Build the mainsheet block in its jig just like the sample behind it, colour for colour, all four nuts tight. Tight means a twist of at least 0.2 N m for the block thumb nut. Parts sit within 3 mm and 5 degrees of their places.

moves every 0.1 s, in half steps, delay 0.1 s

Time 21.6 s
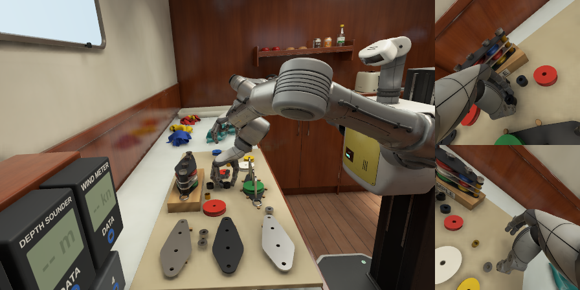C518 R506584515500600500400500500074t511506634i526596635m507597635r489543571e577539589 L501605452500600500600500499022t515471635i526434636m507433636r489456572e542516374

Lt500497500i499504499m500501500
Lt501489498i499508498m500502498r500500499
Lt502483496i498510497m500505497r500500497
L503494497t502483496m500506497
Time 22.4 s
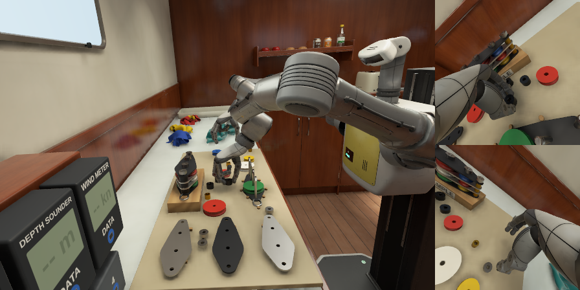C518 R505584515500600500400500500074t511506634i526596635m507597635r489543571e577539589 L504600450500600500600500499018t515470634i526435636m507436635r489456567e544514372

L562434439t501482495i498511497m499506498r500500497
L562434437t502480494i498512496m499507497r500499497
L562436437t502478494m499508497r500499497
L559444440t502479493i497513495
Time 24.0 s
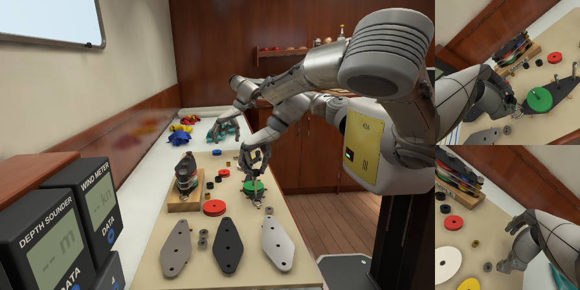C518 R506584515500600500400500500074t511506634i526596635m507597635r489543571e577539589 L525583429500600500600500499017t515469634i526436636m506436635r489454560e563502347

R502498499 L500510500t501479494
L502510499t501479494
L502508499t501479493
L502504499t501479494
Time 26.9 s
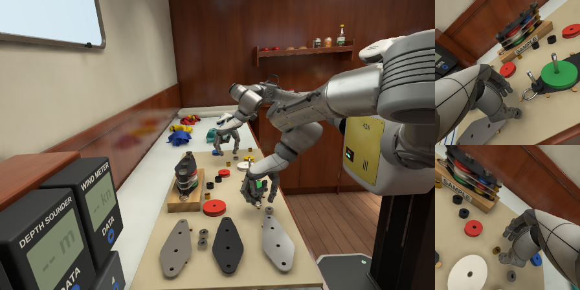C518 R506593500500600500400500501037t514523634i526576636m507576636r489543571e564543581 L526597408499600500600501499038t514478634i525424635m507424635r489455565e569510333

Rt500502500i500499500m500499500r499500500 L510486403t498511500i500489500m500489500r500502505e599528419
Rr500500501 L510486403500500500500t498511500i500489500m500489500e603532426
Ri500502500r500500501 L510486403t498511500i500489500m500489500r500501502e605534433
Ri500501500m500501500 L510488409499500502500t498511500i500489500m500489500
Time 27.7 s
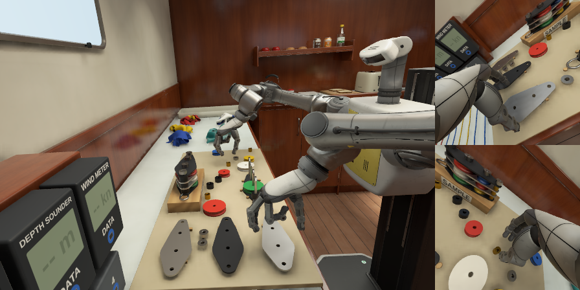C518 R506593499500600500400500501034t515526634i526575635m507576635r489543571e564543581 L530593373497600500600503499090t510503634i526398636m507398635r489457571e609523306

Lt500498500
hold
R502498501
hold
R501498502 L503498503
R501500504
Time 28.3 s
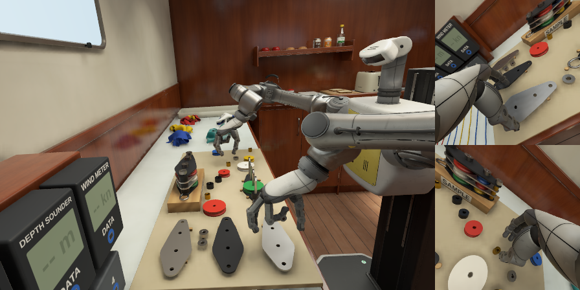C518 R506593499500600500400500501034t514526634i526575635m507576635r489543571e564543581 L529593373497600500600503499088t510501634i526397636m507397635r489457571e610523306

L501496502
hold
R502498501
Rt500501500
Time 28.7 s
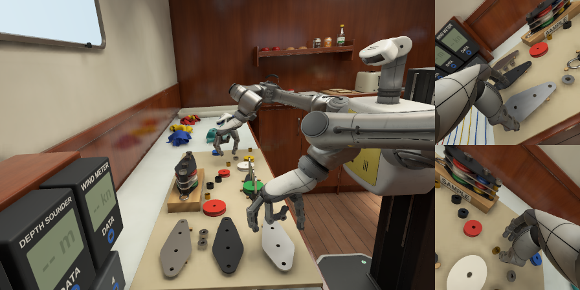C518 R505593500500600500400500501034t515526634i526575635m507576635r489543571e564543581 L529593373497600500600503499088t510501634i526397636m507397635r489457571e610523306

R502508501t501504500i500496500m500496500
R502524501t501505500i500495500m500495500
R504540501t501505500i500495500m500495500
R504548501t501504500i500495500m500495500
R502542501t501503500i500495500m500495500
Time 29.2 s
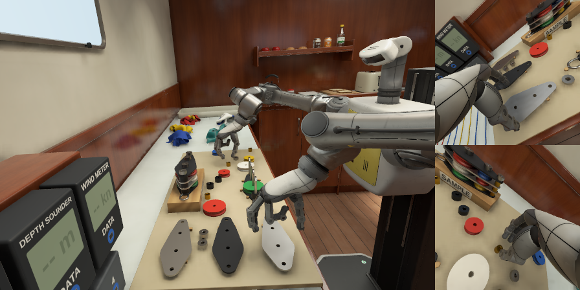C518 R505598500500600500400500501024t515530634i526571635m507571635r489543571e564545581 L529593373497600500600503499088t510501634i526397636m507397635r489457571e610523306

R502532501t501503500i500495500m500495500
R502518501t501504500i500495500m500495500
Ri500495500m500495500
Rt500499500i500495500m500495500
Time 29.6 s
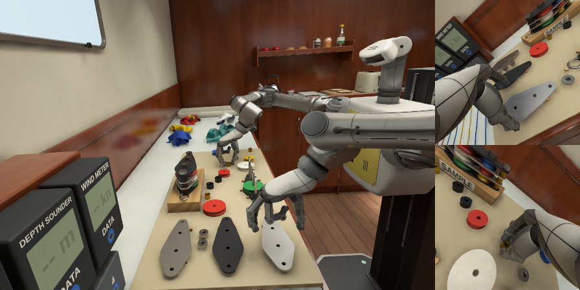C518 R506605500500600500400500501015t516534634i526565636m507565635r489543571e563549581 L529593373497600500600503499088t510501634i526397636m507397635r489457571e610523306

Rt500501500i500499500m500499500
Rt501508498i499497499m500497498r500500499
Rt502516495i499495498m500495497r500500497
Rt502519494i498493497m500493496
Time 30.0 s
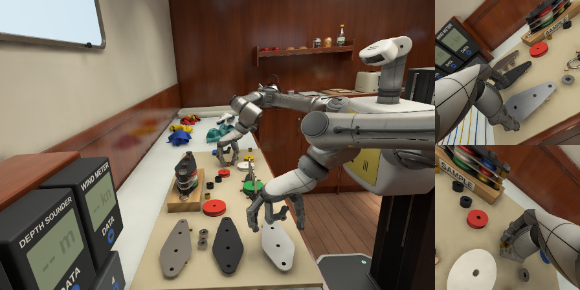C518 R506605500500600500400500501012t516534634i526563636m507563636r489543571e563549581 L529593373497600500600503499088t510501634i526397636m507397635r489457571e610523306

Rt501517495i498492497r500500497
R506486495t501516495i498491497m499491496r500500497
R512468487t501516495r500500497
R525452466t501516495r500500497
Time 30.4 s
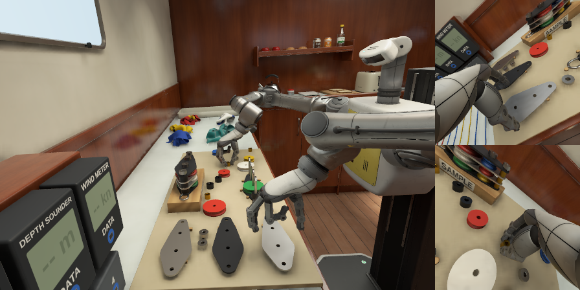C518 R506604500500600500400500501010t516537634i525563636m507563635r489544567e563549581 L529593373497600500600503499088t510501634i526397636m507397635r489457571e610523306

R540440443t501516495m500492497r500501497e469466464
R551436427t501516495r500501497e459458448
R554436424t501516495r500501497
R554436424t501516495
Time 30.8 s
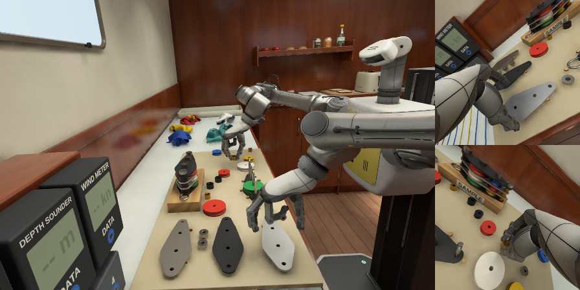C518 R513593489500600500400500501010t516537634i526563636m507563635r489544563e558542574 L529593373497600500600503499088t510501634i526397636m507397635r489457571e610523306

R553436426t501516495r500501498
R544460438t501516495
R529498459t501516495r500502499
R516516482t501516495
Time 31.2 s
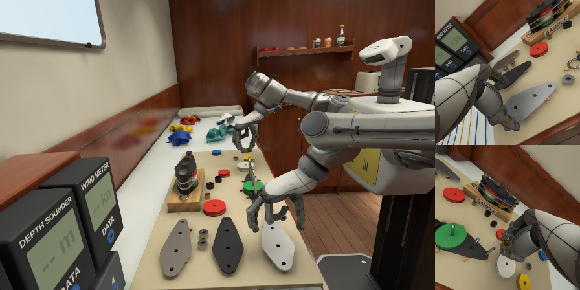C518 R524581474500600500400500501010t516537634i526562636m507563635r489545561e550533561 L530593373497600500600503499088t510501634i526397636m507397635r489457571e609523306

Rt501516495
R504500501500498500500t501516495
R502498501t501516495
Rt501516495
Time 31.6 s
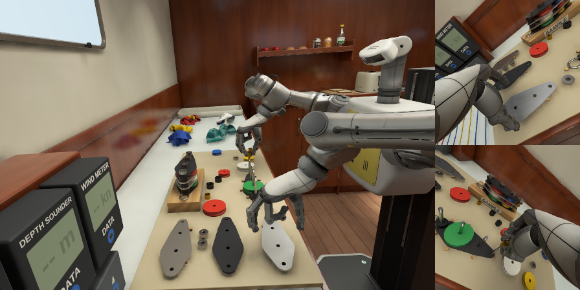C518 R525583471500600500400500501010t516537634i526562636m507563635r489547560e548534558 L529593373497600500600503499088t510501634i526397636m507397635r489457571e609523306

Rt501516495
R504502501t501516495
R506504502t501516495
R506508502t501516495
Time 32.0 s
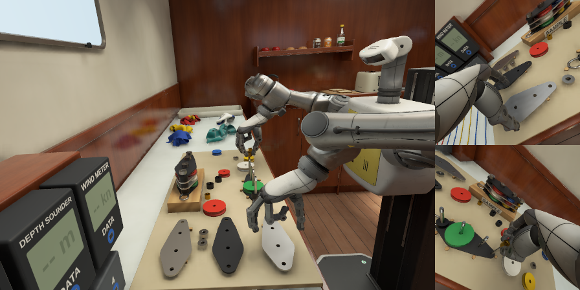C518 R525584471500600500400500501010t516537634i526562636m507563635r489547560e547534558 L529593373497600500600503499088t510501634i526397636m507397635r489457571e610523306

R503510503t501516495
R501510502t501516495
R501510502t501516495
R501498502t501516495
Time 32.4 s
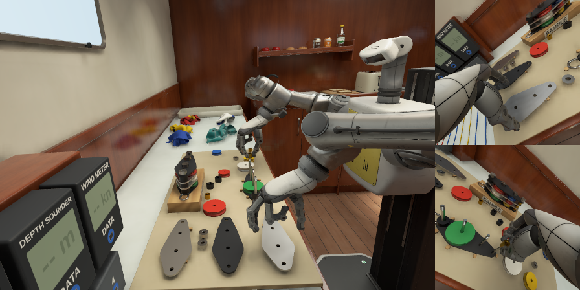C518 R526585471500600500400500501010t516537634i526562636m507563635r489547560e547535558 L530593373497600500600503499088t510501634i526397636m507397635r489457571e610523306

Rt501516495
Rt501516494
Rt501516494
Rt501516494
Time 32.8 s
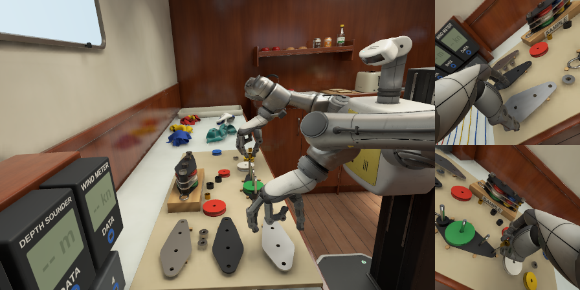C518 R526585471500600500400500501010t516537634i526562636m507563635r489547560e547535558 L529593373497600500600503499088t510501634i526397636m507397635r489457571e609523306

Rt501516495
R501496502t501516495
R501490502t501516495
R501484502t501516495
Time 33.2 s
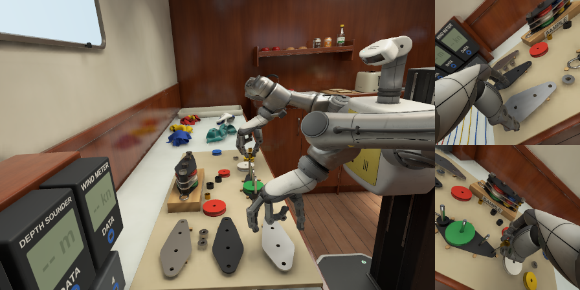C518 R526585471500600500400500501010t516537634i526562636m507563635r489547560e547535558 L529593373497600500600503499088t510501634i526397636m507397635r489457571e610523306

Rt501516495
Rt500516495
R504498501t500516495
Rt500516495
Rt500516495
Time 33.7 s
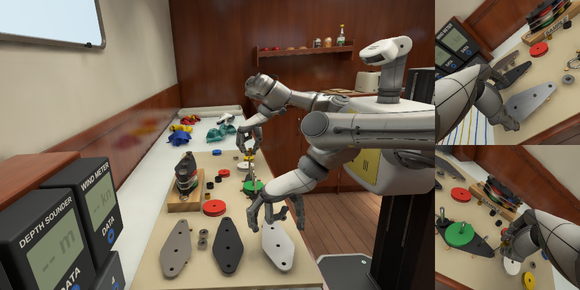C518 R526583471500600500400500501010t516537634i526562636m507563635r489547560e548534558 L529593373497600500600503499088t510501634i526397636m507397635r489457571e610523306

Rt500516495
R501500502t500516495
R499504502t500516495
R499508502t500516495
R501510502t500516495
R503510503t500516495
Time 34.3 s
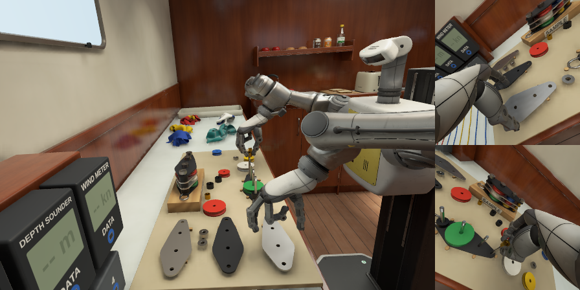C518 R526584471500600500400500501010t516537634i526562636m507563635r489547560e548535558 L529593373497600500600503499088t510501634i526397636m507397635r489457571e610523306

R503508503t500516495
R501508502t500516495
Rt500516495
Rt500516495
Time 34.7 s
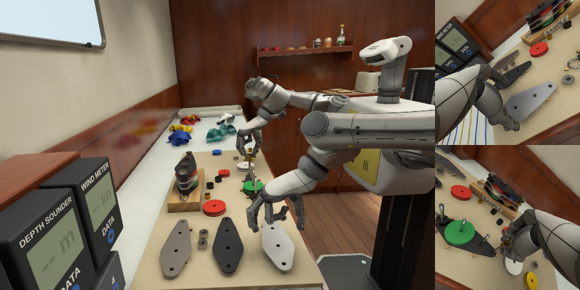C518 R526586471500600500400500501010t516537634i526562636m507563635r489547560e547536558 L529593373497600500600503499088t510501634i526397636m507397635r489457571e610523306

Rt500516495
Rt500516495
R502504501t500516495
R502524501t500516495
R501544502t500516495
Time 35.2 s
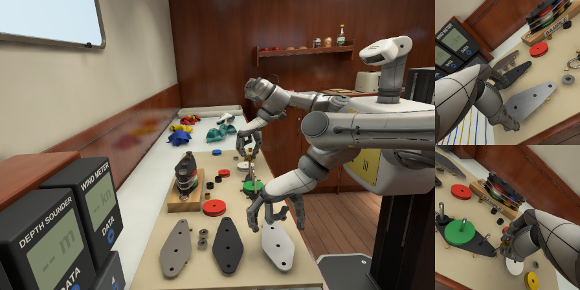C518 R526588471500600500400500501010t516537634i526562636m507563635r489547560e547536558 L530593373497600500600503499088t510501634i526397636m507397635r489457571e610523306

R501560502t500516495
R504564501t500516495
R504552501t500516495
R504534501t500516495
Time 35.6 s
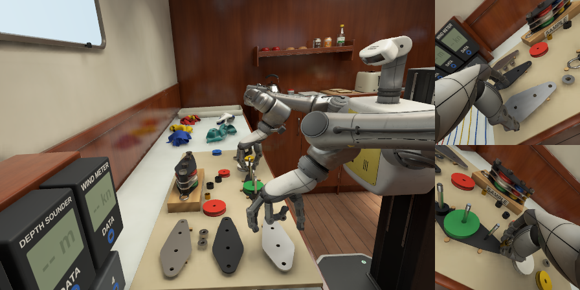C518 R526600471500600500400500501010t516537634i526562636m507563636r489547560e546543558 L529593373497600500600503499088t510501634i526397636m507397635r489457571e610523306

R502516501t500516495
Rt500516495
Rt500516495
Rt500516495
Rt500510497i499494498m499495498
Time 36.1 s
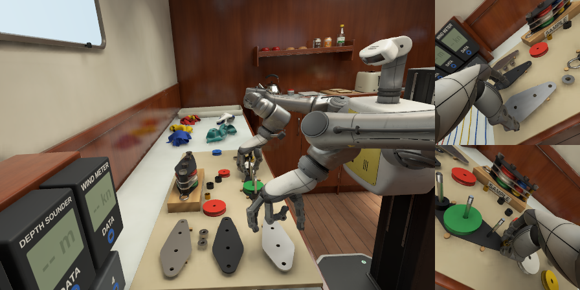C518 R526604471500600500400500501010t516537634i526562636m507563635r489547560e545546557 L529593373497600500600503499088t510501634i526397636m507397635r489457571e610523306

Rt500502499i500499499m500499499
R503492503t500499500i500501500m500501500
R502482507
R504474520500498500500t500499500i500501500m500501500
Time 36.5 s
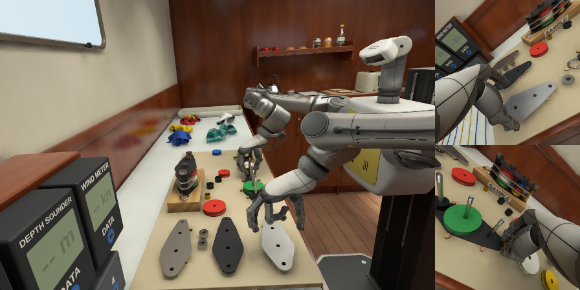C518 R526603471500600500400500501012t516536634i526563636m507564636r489547560e545546558 L529593373497600500600503499088t510501634i526397636m507397635r489457571e610523306

R507474552500494500500m500501500
R510476586500490500500t499497500i499502500m500504500
R512478606500488500500t499493500i499507500m500508500r500498504
R513478610500486500500t498491500i499510500m500510500r500497507
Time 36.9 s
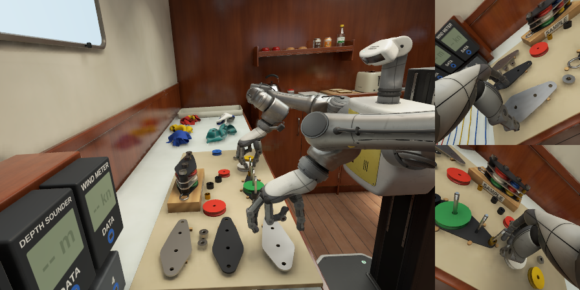C518 R526598481500600500400500497015t516534634i526565636m507566636r489547560e554542569 L529593373497600500600503499088t510501634i526397636m507397635r489457571e610523306

R514478608500486500500t498489500i500511500m500511500r500497507
R510478601498486499500t498489500i500511500m500511500r500499506
R510484580498490499500t498489500i500511500m500511500r500500504
R506488556500496500500t498489500i500511500m500511500r500500503
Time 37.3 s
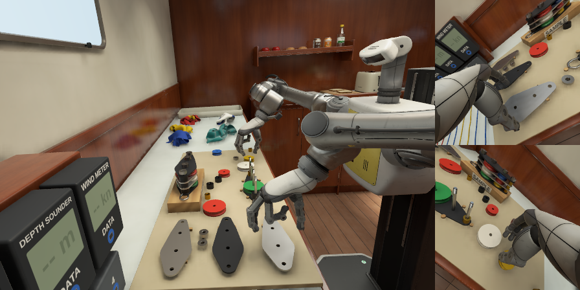C518 R529594504499600500401499486040t514522634i525578636m507579636r489544568e579539591 L530593373497600500600503499088t510501634i526397636m507397635r489457571e610523306

R503494526t499493500
hold
hold
R502498501
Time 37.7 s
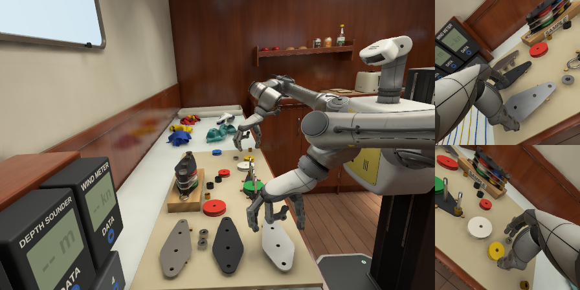C518 R529593511499600500401499484061t512512634i525589636m507589636r489544571e589538596 L529593373497600500600503499088t510501634i526397636m507397635r489457571e609523306

R502502501t501505500i500498500m500497500
R502518501t501507500i500496500m500495500
R502534501m500495500
R502546501500498500500t501505500i500495500m500494500
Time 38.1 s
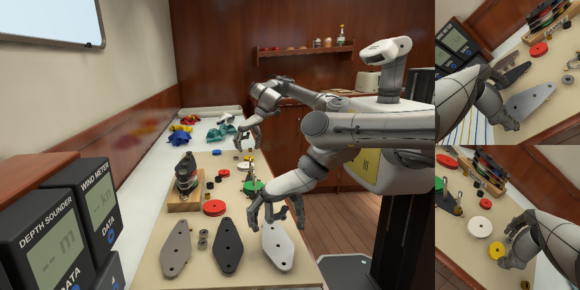C518 R529594511500600500401500484055t513516634i525587636m507587636r489544571e589538596 L530593373497600500600503499088t510501634i526397636m507397635r489457571e609523306

R504548501t501504500i500494500m500494500
R504536501500500500500t501504500i500494500m500494500
R502522501t501504500i500493500m500494500
R502510499t500499500i500493500m500498500
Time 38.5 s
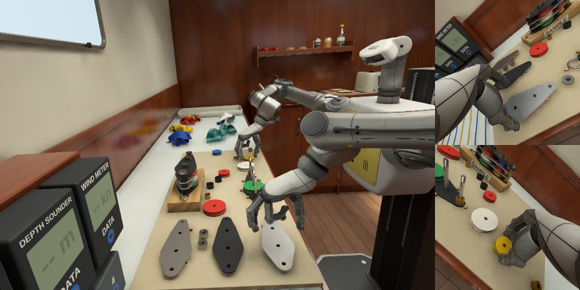C518 R529604512500600500401500483043t514521634i525580636m507580636r489544571e587542596 L529593373497600500600503499088t510501634i526397636m507397635r489457571e609523306

R502504499t500502499i500497499
Rt501510498i500495498m500495498r500500499
R502500501t502519496i499493498m500493497r500500497
Rt502523495i499491498m500491497
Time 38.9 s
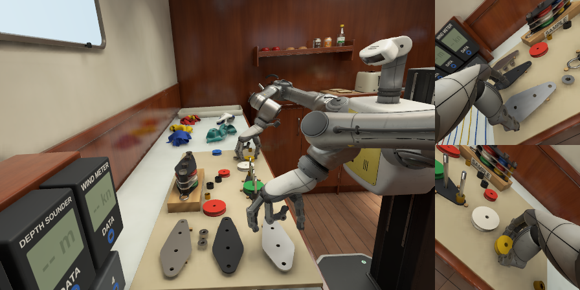C518 R529605511500600500401500484041t514520634i526577635m507578636r489544571e587543596 L529593373497600500600503499088t510501634i526397636m507397635r489457571e609523306

R502492501t502522495i499490498r500500497
R501472498t502521496r500500497
R500448492t502520496m499491497r500500497e496474493
R500428473t502520496r500500497
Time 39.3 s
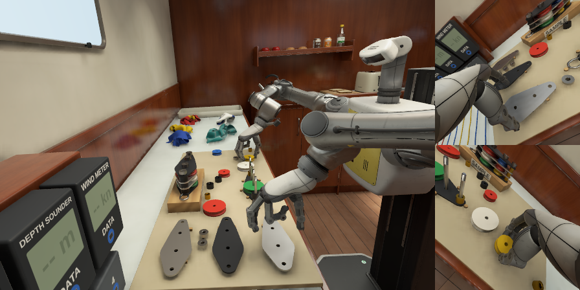C518 R529603511500600500401500484039t514522634i526577635m507577635r489544567e587542596 L529593373497600500600503499088t510501634i526397636m507397635r489457571e609523306

R498420449t502520495r500501497
R496436424t502520496r500501497
R492456406t502520496r500501497
R491470397t502520496r500501498
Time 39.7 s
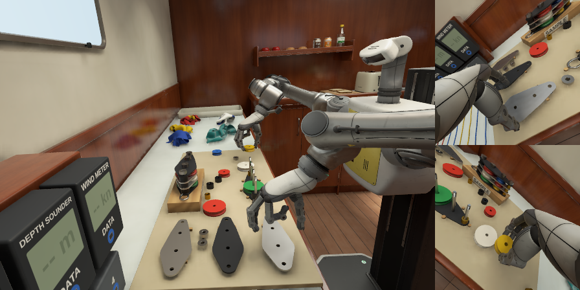C518 R529588501500600500401500484039t514522634i526577635m506577635r489544563e577537590 L530593373497600500600503499088t510501634i526397636m507397635r489457571e609523306

R493474396t502520496
R495474396t502520496r500502499e414480404
R495476398t501520496i498489498e425478401
R494478400t501520496
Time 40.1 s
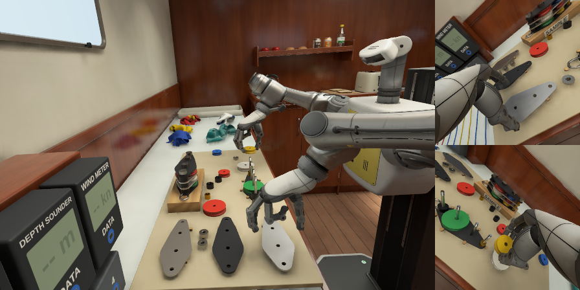C518 R527582479500600500401500484039t514522634i526577635m506577635r489546561e556534570 L529593373497600500600503499088t510501634i526397636m507397635r489457571e609523306

R493486410t501520496
R497510441t501520496
R500526473t501520496m501491498
R502518494t501520496
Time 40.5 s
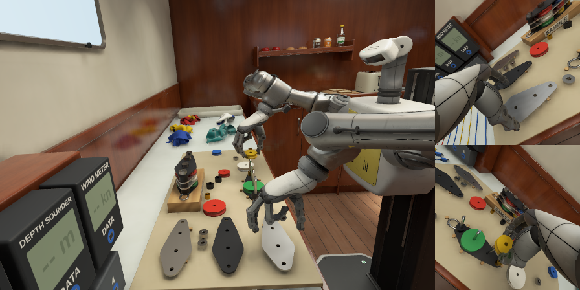C518 R525581460500600501401500484039t514522634i526577636m506577635r489547560e545531551 L529593373497600500600503499088t510501634i526397636m507397635r489457571e609523306

Rt501521495
Rt501520495
Rt501520495
R502500501t501520495
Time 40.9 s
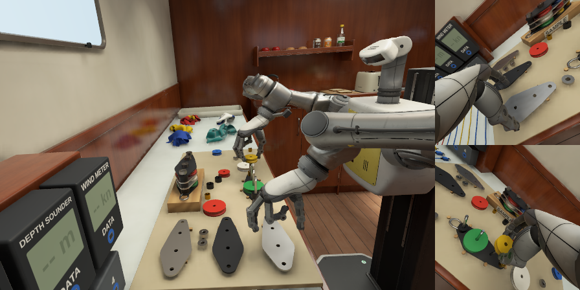C518 R525583459500600500401500484039t514522634i526577636m507577635r489547560e544533550 L530593373497600500600503499088t510501634i526397636m507397635r489457571e610523306

R501502502t501520495
R501504504t501520495
R503506505t501520496
R503508503t501520496
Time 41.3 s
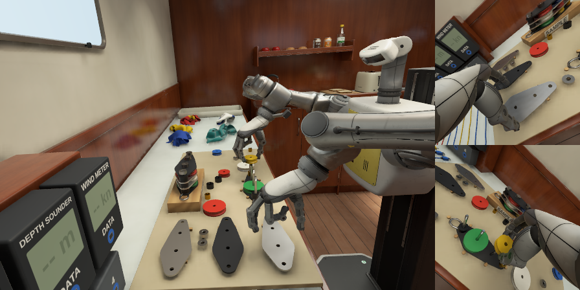C518 R525584459500600500401500484039t514522634i526577636m507577635r489547560e544533550 L529593373497600500600503499088t510501634i526397636m507397635r489457571e610523306

R502510501t501520496
R502510501t501521495
R502506501t501521495
Rt501521495
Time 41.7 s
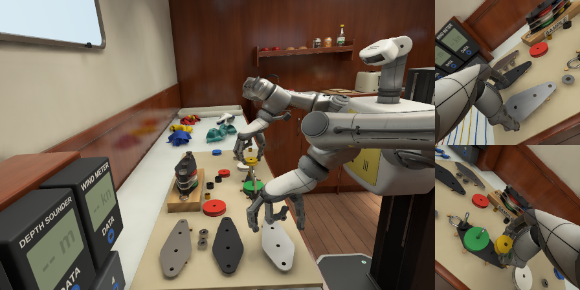C518 R525586459500600500401500484039t514522634i526577636m507577635r489547560e544534550 L529593373497600500600503499088t510501634i526397636m507397635r489457571e610523306

Rt501521495
Rt501521495
R501500502t501521495
R501514502t501521495
R502536501t501521495
R502554501t501521495
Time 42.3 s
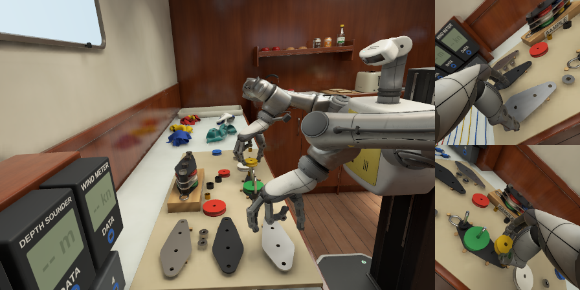C518 R525588459500600500401500484039t514522634i526577636m507577635r489547560e544535550 L530593373497600500600503499088t510501634i526397636m507397635r489457571e610523306

R501566502t501521495
R501558502t502521495
R502544501t502521495
R502522501t502521495
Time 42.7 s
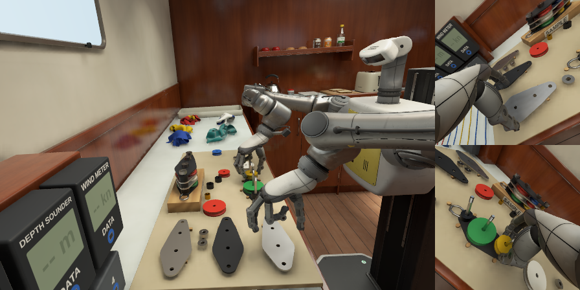C518 R525601459500600500401500484039t514522634i526577636m507577635r489547560e542543550 L529593373497600500600503499088t510501634i526397636m507397635r489457571e610523306

Rt502521495
Rt502521495
R502500501t502521495
Rt501518496i498491498m500493497 Lt500502499i500501500m500501500
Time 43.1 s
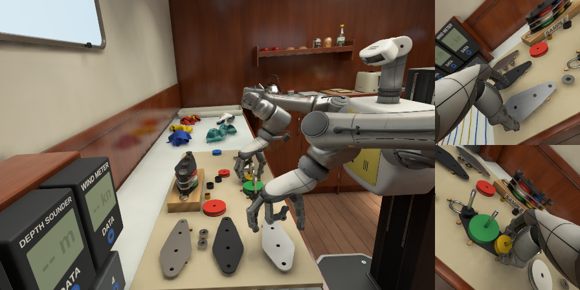C518 R525604459500600500401500484039t514522634i526577636m507577635r489547560e541544550 L530593373497600500600503499088t510501634i526397636m507397635r489457571e610523306

R501498502t500507499i499496499m500497499 L501510502t500498500i500504500m500504500
R501496502t500499500i500501500m500501500 L502528501t501497500i500505500m500505500
R502488501 L502542501t501496500i500505500m500505500
R502476501i500501500m500501500 L503548503t501497500i500505500m500505500
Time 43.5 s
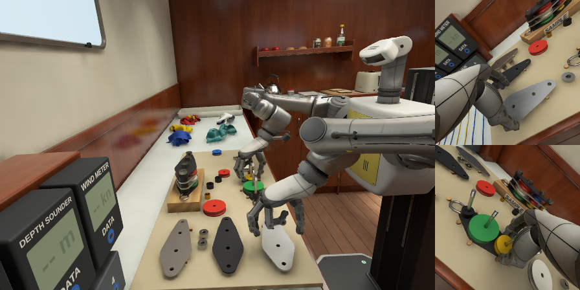C518 R525603459500600500401500484042t514520634i526578636m507578635r489547560e541544550 L529597373497600500600503499082t510500634i526401635m507401635r489457571e609523306

R501454502t500500499i500501500m500501500 L503540503t501497500i500505500m500505500
R501434504t500499500i500502500m500502500 L504526501t501496500i500505500m500505500
R491420510500502500500t499495500i500506500m500506500r500499502 L504514501i500505500m500505500
R479416521500504500500t499496500r500498506 Lt500499500i500505500m499500500
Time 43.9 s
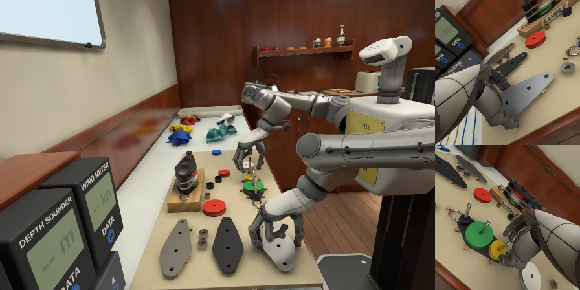C518 R525593460500600500401500484045t513519634i526580636m507580635r489547560e543539550 L530605373497600500600503499073t511496634i526407635m507406635r489457571e605524307

R459432538500508500500t500498500r500497507 Lt500501500i500505500
R440458553500510500500r500498507 L501498502t500496500i500501500m500502500
R430486561500512500500t500501500r500499505 Lt501483500i499506500m500508499r500499498
R427504564500514500500 Lt502472498i499510499m500513498r500500497
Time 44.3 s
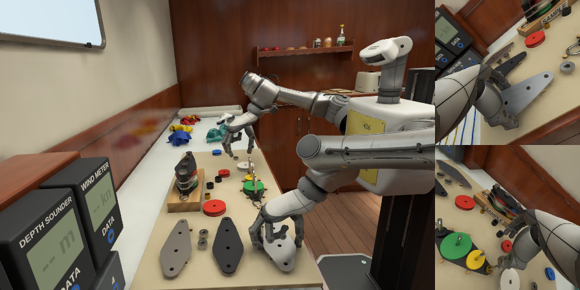C518 R514580468500600500401500490053t513516634i526585636m507585635r489544568e547533557 L530605373497600500600503499072t511496634i526410636m507407636r489457571e605524307

R429512564500514500500r500500502 Lt502469497i499514499m500515497r500500497
R431512563499512502500 Lt502469496i499515498m500516497r500500497
R443510552499508502500 Lt502469496i499516498m500517497r500500497
R460506536499506502500 L502496501t502470496r500500497
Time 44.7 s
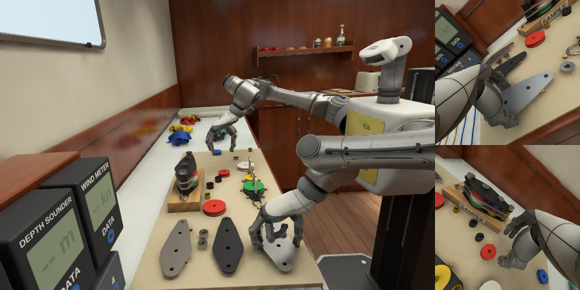C518 R499583481501600500400501499052t513517634i526585636m507585635r489544571e551536564 L530605373497600500600503499068t511493634i526411635m507407635r489456567e605524307

R479502521 L501480502t502469497r500500497
R493500508 L503460505t502469497r500499497
L509444528t502469497i498515499m499516497r500499497
L513438554t502468496r500499497
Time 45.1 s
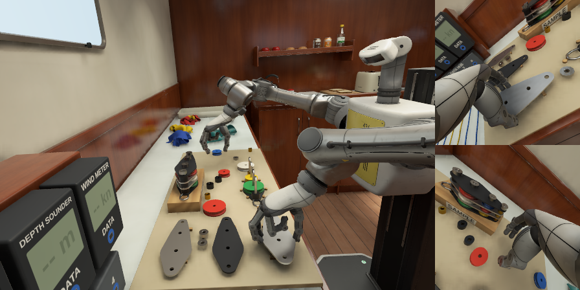C518 R494584485500600500400500501052t513517634i526585636m507585635r489544571e552538566 L530600374497600500600503499068t511494634i526411635m507408635r489456563e606524307

L517448578t502468496r500499498e444456535
L520464594t502469496
L520472600t502469496r500498499
L518476601t502469496
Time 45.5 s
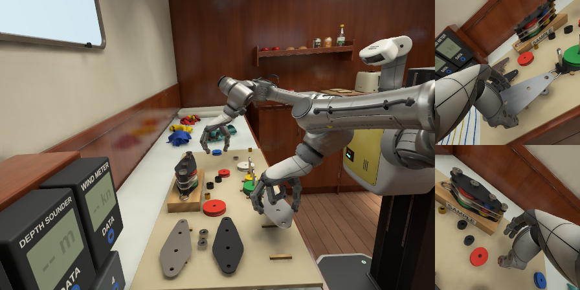C518 R494584485500600500400500501052t513517634i526585636m507585635r489544571e552538566 L533591391497600500600503499068t511494634i526411636m507408635r489455561e596516313

L512476601500498500500t502469496
L505476602t502469496e411450595
L495476601t502469496e422454600
L487474600t502469496i499515498e431462598
